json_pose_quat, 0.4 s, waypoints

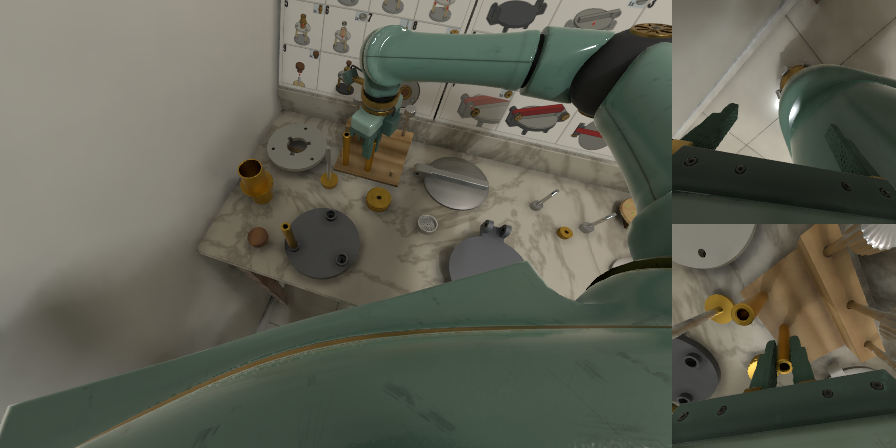R 504 -199 900, 0 0 -100, 59 -81 0, 16. L 118 235 468, 0 0 -100, 0 -100 0, 110. Base. Head -15 64. Camera 126 -16 1352, 42 -11 -90, -26 -97 0
{"right": {"position": [0.504, -0.199, 0.900], "rotation": [0.000, -0.950, -0.311, -0.001], "gripper": 0.016}, "left": {"position": [0.118, 0.235, 0.468], "rotation": [0.000, -1.000, 0.000, 0.001], "gripper": 0.110}, "base": [0.000, 0.000, 0.000], "head": [-0.261, 1.116]}

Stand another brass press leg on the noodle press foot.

{"right": {"position": [0.505, -0.199, 0.914], "rotation": [0.001, -0.951, -0.310, -0.001], "gripper": 0.010}, "head": [-0.261, 1.114]}
